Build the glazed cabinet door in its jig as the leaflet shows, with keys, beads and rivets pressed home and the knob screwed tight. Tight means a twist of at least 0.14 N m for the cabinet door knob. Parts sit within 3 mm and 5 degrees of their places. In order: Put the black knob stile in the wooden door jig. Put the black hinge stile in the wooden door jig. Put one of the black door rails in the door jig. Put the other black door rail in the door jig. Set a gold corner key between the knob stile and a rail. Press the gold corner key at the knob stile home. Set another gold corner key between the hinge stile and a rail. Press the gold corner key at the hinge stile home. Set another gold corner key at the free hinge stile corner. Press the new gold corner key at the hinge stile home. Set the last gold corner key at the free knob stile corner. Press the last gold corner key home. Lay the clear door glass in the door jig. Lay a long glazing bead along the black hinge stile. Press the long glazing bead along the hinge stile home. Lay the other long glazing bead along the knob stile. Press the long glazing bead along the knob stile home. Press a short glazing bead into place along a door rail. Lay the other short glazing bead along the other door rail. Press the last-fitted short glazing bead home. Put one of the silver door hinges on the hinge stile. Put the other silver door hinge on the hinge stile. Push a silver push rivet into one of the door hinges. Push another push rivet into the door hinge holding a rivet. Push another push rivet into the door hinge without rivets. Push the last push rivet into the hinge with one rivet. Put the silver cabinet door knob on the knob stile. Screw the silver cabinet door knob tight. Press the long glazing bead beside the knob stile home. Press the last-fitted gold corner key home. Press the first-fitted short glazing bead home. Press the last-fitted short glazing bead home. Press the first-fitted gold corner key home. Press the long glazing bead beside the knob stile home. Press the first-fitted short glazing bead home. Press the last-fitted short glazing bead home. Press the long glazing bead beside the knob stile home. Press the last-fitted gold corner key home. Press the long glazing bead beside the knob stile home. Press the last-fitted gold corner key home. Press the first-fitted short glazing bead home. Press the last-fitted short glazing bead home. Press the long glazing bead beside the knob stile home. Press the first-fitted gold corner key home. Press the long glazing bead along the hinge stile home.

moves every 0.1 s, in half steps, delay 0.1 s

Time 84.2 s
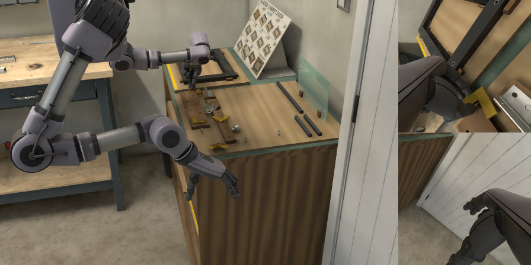C530 R499686494501600490598502522096t515488623i526605624m505606625r484606622l460602603e396636478 L485701698477594476507477403015t515469625i522440626m505440626r489460566l473462559e421647654

Lt503477491i499510496m500510495r500500497l500500497
Lt503476491i499512496m500511495r500500497
L500498500r500500497l500500498
L500478500t503477492r500500497l500500498
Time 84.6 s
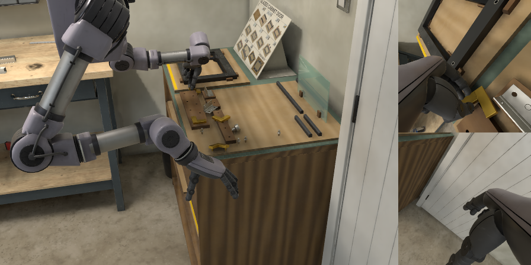C530 R499686493501600490598502522096t515488623i526605624m505606625r484606622l460602603e396636478 L485701698477594476507477403013t515467624i522440625m505440625r489460562l473462556e421647654

L503454501t503481493i499511496m500510496r500500497l500500498
L512444510502510499500t501491497i500506498m500504499l500499498
L525448519503522496500t501496499i500504499m500501501r500499498l500499498
L499502498500500500500t499510504i500496502m500496503r500500507l500500506
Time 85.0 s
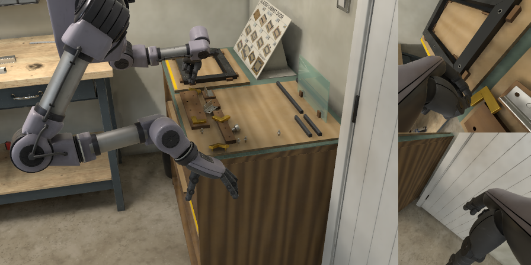C530 R499686493501600490598502522096t515488623i526605624m505606625r484606622l460602603e396636478 L485693698476594477505478403000t516455621i521446624m505448622r489460559l473462554e420646657

Lt499506504i500500502m500499503
Lt500503503i500502501m500502502l500501505
Lt500496500i499505500m500504500r500500502
Lt501494498i500504499m500503499
